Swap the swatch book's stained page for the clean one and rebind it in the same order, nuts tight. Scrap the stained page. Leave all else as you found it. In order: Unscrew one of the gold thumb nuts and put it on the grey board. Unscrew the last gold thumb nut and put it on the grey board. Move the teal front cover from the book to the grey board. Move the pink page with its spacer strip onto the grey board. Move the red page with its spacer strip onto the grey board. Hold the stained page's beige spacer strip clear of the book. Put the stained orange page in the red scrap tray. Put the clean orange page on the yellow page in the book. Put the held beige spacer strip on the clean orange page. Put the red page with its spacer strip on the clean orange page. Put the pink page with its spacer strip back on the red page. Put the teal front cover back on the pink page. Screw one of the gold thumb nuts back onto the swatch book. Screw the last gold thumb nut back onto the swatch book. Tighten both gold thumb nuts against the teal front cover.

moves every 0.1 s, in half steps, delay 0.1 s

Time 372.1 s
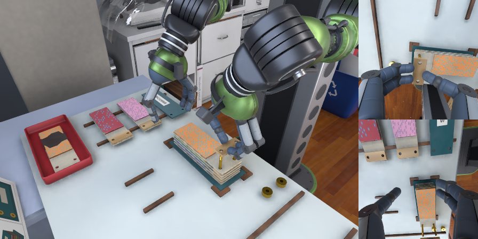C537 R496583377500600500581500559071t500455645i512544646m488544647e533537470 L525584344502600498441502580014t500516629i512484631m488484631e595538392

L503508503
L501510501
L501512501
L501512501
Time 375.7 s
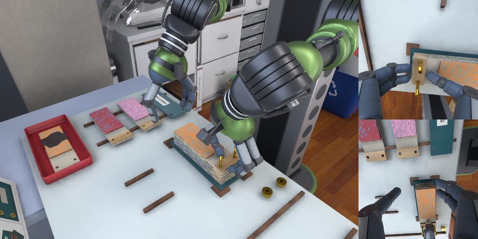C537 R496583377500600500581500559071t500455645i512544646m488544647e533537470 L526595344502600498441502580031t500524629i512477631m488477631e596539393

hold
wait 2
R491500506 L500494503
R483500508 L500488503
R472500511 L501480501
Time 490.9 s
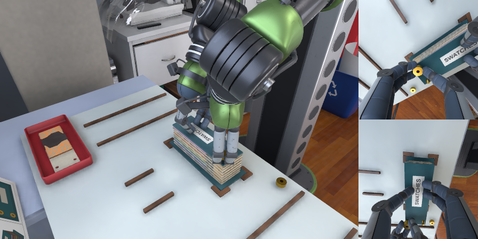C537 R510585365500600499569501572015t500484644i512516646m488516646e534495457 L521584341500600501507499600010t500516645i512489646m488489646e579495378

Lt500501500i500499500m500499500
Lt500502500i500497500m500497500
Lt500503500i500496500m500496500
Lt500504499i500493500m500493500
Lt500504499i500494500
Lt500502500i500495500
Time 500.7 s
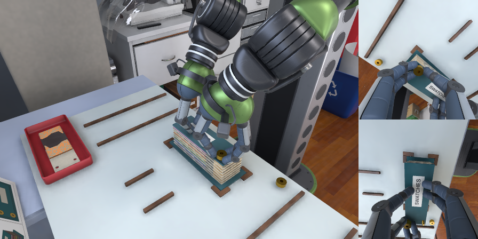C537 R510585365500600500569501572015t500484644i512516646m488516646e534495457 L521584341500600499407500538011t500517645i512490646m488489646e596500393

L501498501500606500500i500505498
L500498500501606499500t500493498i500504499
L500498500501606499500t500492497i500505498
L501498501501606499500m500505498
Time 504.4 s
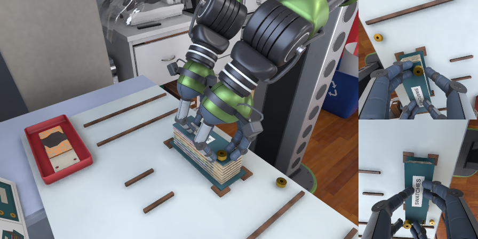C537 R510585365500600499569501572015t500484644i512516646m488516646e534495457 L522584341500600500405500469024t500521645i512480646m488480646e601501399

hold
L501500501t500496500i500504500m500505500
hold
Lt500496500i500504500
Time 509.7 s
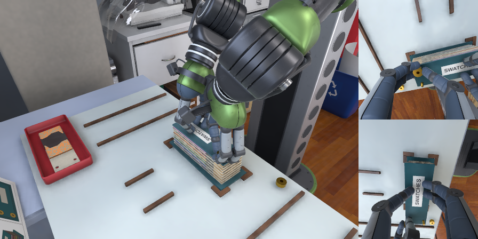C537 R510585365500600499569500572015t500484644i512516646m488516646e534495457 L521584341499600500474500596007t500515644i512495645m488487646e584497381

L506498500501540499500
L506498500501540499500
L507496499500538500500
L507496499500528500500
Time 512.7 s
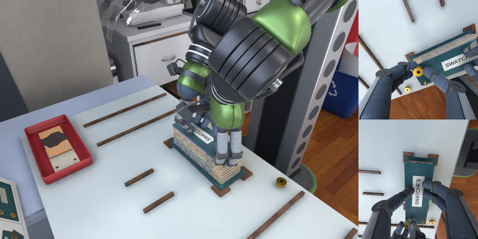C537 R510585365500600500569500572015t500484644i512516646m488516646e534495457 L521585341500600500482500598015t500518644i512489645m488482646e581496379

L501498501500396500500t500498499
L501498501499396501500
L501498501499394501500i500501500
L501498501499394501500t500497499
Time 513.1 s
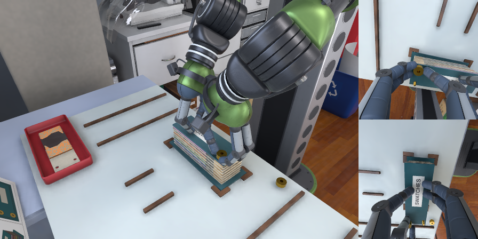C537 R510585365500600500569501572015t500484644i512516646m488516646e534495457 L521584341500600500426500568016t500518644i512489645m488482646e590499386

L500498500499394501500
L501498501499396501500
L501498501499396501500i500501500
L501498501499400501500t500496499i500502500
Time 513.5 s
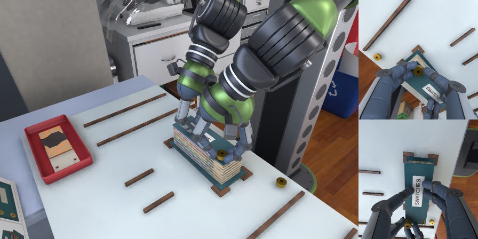C537 R510585365500600499569501572015t500483644i512516646m488516646e534495457 L522584341500600501400500509015t500518644i512489645m488482646e597501395

L499498501497428503500
L499498501497462503500
Lt500496498
hold
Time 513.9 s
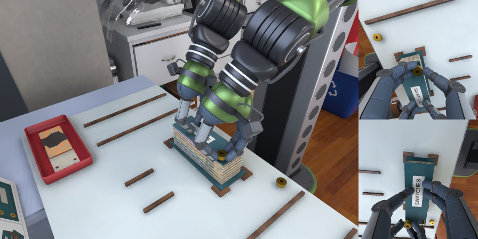C537 R510585365500600500569500572015t500484644i512516646m488516646e534495457 L521584341499600500405499469014t500517644i512489646m488482646e601501399

L503500503499500499500i500503499
hold
hold
Lt500503502i500502501m500503501
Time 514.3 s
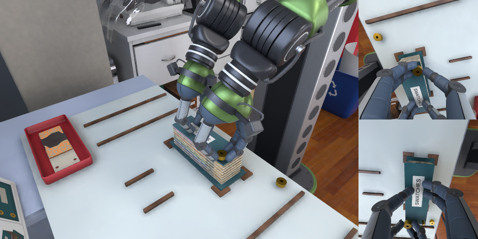C537 R510585365500600500569500572015t500484644i512516646m488516646e534495457 L521584341500600499405499469014t500517643i512489645m488482646e602501399

Lt500504502i500503501m500504500
Lt500504502m500505500
Li500505500m500506500
Li500505500m500505500
Lm500505500
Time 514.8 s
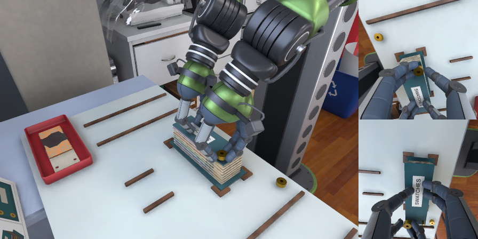C537 R510585365500600500569501572015t500483644i512516646m488516646e534495457 L522584341500600499405500469015t500521645i512491647m488487647e602501399

Lt500491497i500506497m500506497
Lt500481493i500513493m500513494
Lt500474488i500519489m500519490
Lt500478490i500517491m500518491
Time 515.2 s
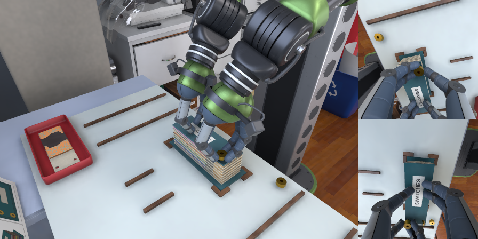C537 R510585365500600500569501572015t500483644i512516646m488516646e534495457 L522584341500600499405500469009t500518645i512494646m488489646e602501399

Lt500478490i500518491m500520491
Lt500477489i500518491m500521490
hold
hold
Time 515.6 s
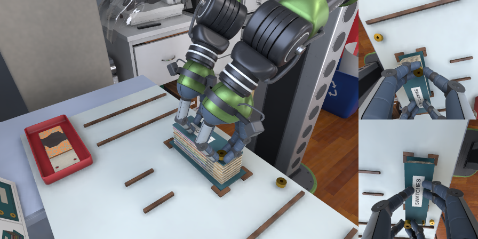C537 R510585365500600500569500572015t500484644i512516646m488516646e534495457 L522585341500600499405500469007t500517644i512496645m488489646e602501399

hold
L497496503500514500500
L497496503500528500500
L497496503501538501500i500515492m500522489
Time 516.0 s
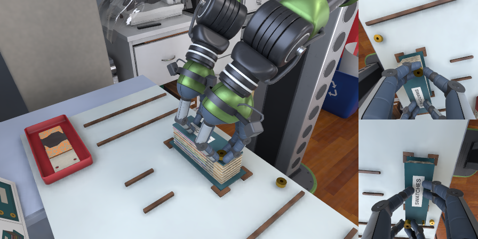C537 R510585365500600500569500572015t500484644i512516646m488516646e534495457 L522585341500600499404500473007t500517644i512497645m488489646e601501399

L497496503501540501500
L497496503501540501500
L499496504499540501500
L499496504499540501500
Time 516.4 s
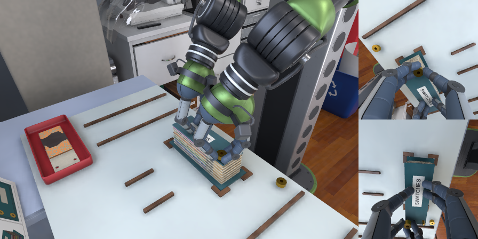C537 R510585365500600500569500572015t500484644i512516646m488516646e534495457 L522585340500600500400500496007t500516644i512497645m488489646e600501397

L499496504500540500500
L499496504500540500500
L499496504500540500500
L499498504501540501500
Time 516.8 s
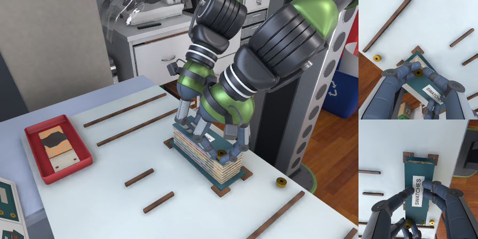C537 R510585365500600500569500572015t500484644i512516646m488516646e534495457 L521585340500600499402500521006t500516644i512497645m488489646e598501395

L499498504501540501500
L499496504501540501500i500514493m500523488
L499496504500540500500
L499496504500540500500
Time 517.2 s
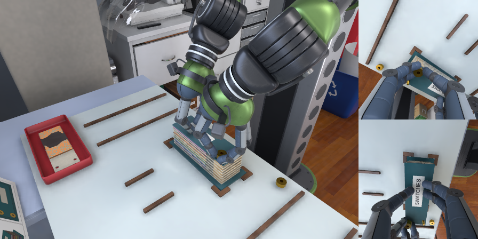C537 R510585365500600500569500572015t500484644i512516646m488516646e534495457 L521585340499600500410499543006t500516644i512497645m488488647e595500392

L499496504500540500500
L499498504500542500500
L500496503500542500500
L501496504501540499500
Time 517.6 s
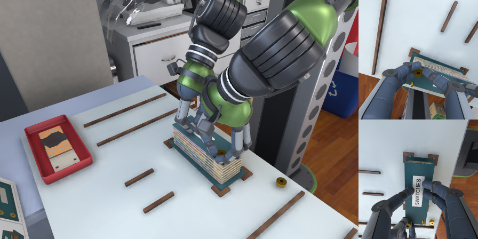C537 R510585365500600500569500572015t500484644i512516646m488516646e534495457 L521585341499600499423500564006t500516644i512498645m488488647e592500389

L501496504501540499500i500512494m500524488
L501498504500540500500t500481491i500510495m500522489
L501498504501540501500t500478489i500512494m500524487
L501496504501540501500
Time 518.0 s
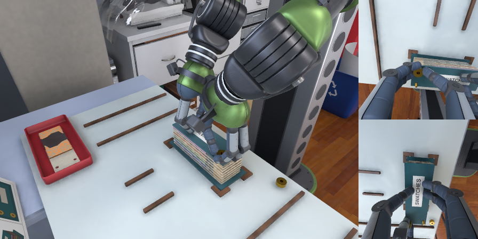C537 R510585365500600500569500572015t500484644i512516646m488516646e534495457 L521585341500600500441500581006t500516644i512498645m488488647e589499385

L501496504501540499500
L501498504501540499500
L501498504500540500500
L503496503500540500500
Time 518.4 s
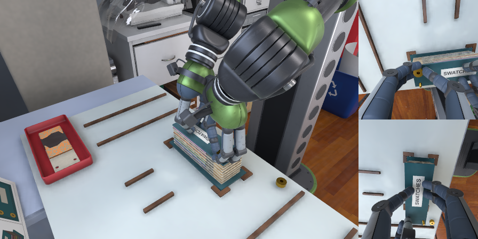C537 R510585365500600500569500572015t500484644i512516646m488516646e534495457 L521585341500600500463500593006t500516644i512498645m488488646e585498382

L503496503500538500500
L503498503501538499500
L501498501500540500500
L501498501500540500500
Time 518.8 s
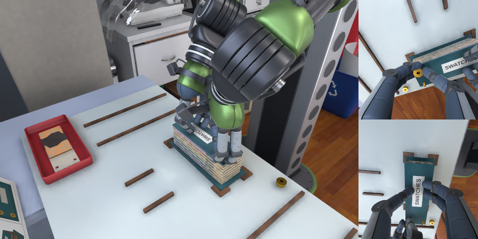C537 R510585365500600500569500572015t500484644i512516646m488516646e534495457 L520585341500600500486500599006t500516644i512498645m488488646e582496380

L501496501500538500500
L501496501501526499500i500511495m500525487
hold
Lt500481491i500509496m500523489
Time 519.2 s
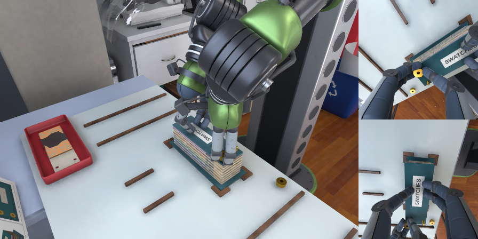C537 R510585365500600500569500572015t500484644i512516646m488516646e534495457 L520585341500600501506499600006t500516644i512498645m488488646e579495378

Lt500478489i500510494m500525487
hold
Lt500483493i500508496m500519491
Lt500494498i500503499m500507498
Lt500501500i500499500m500499500
Lt500502500i500498500m500498500
Lt500503500i500497500m500497500
Lt500503500i500496500m500496500
Lt500508500i500482500m500492499
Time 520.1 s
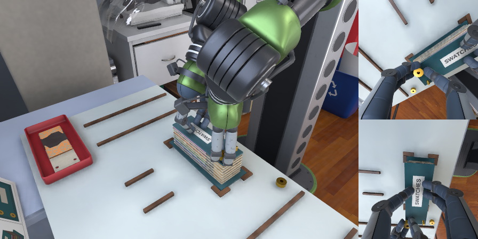C537 R510585365500600500569500572015t500484644i512516646m488516646e534495457 L520584341500600501507499600012t500520644i512495646m488485647e578495377

Lt500506501i500479501m500494500
Lt500502501i500482501
Lt500498501i500494501
Li500501500m500499500
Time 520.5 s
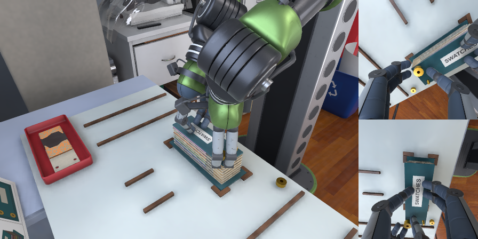C537 R510585365500600500569500572015t500484644i512516646m488516646e534495457 L521584341500600501507499600031t500525645i512475646m488479647e578495377

hold
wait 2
L501500501499462501500
L501500501499422501500
L504500504500394500500
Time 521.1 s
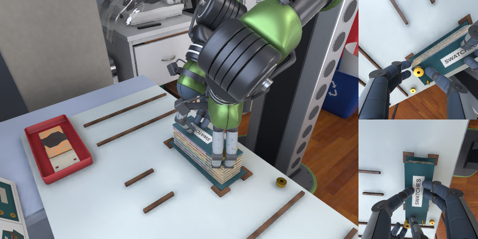C537 R510585365500600500569500572015t500484644i512516646m488516646e534495457 L520584341500600501502499600028t500523646i512477646m488478647e579495378

L503498503500388500500
L503498503500388500500
L503498503499388501500
L503498503499388501500
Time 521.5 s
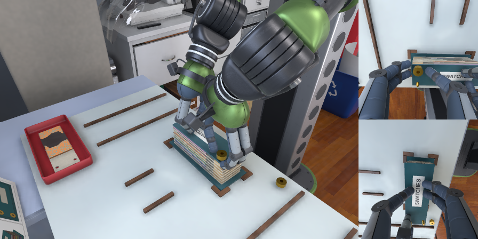C537 R510585365500600500569500572015t500483644i512516646m488516646e534495457 L521584341500600500439500580028t500523646i512477646m488478647e588499385

L503498503499386501500
L501498501499386501500
L500498503499394501500
L500498503497428503500
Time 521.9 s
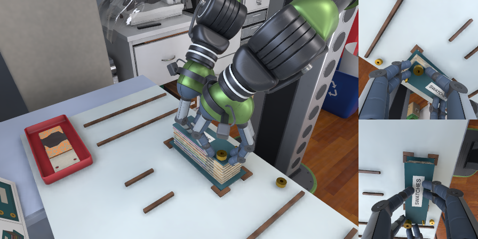C537 R510585365500600500569500572015t500483644i512516646m488516646e534495457 L521584341501600501402500522028t500523646i512477646m488478647e597501394

L500498503497464503500
hold
hold
hold
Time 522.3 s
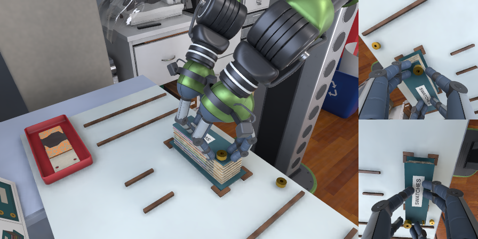C537 R510585365500600500569500572015t500483644i512516646m488516646e534495457 L521584341499600500401499489028t500523646i512477646m488478647e600501398

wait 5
Lt500496500i500503500m500504500
Lt500495500i500505500m500505500
Lt500494500m500505500
Lt500494500i500505500m500505500
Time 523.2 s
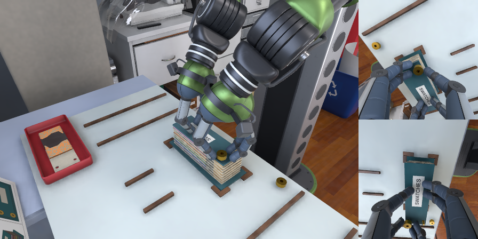C537 R510585365500600500569500572015t500483644i512516646m488516646e534495457 L522584341499600499401499490021t500519646i512481646m488481647e601501398

Lt500497500i500505500m500505500
Lt500500499i500505500m500505500
Li500505500m500505500
Li500505500m500500499
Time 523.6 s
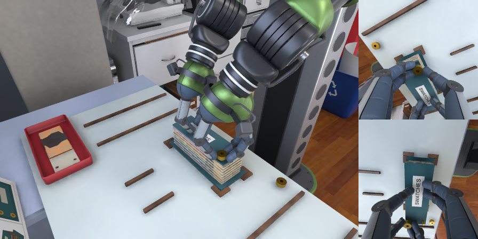C537 R510585365500600500569500572015t500483644i512516646m488516646e534495457 L521584341499600499401499490014t500518646i512487647m488487647e601501398

Li500505500
Lt500497499i500502499m500504499
Lt500488496i500507497m500511497
Lt500486494i500509495m500512496
L499498501t500485494i500511495m500512496
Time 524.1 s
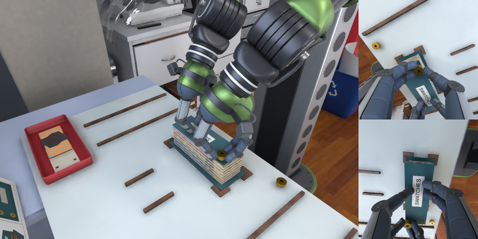C537 R510585365500600500569500572015t500483644i512516646m488516646e534495457 L522584341499600499401499490011t500517645i512489646m488489646e601501398

Lt500485494i500511495m500512495
hold
hold
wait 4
L501498501500512500500
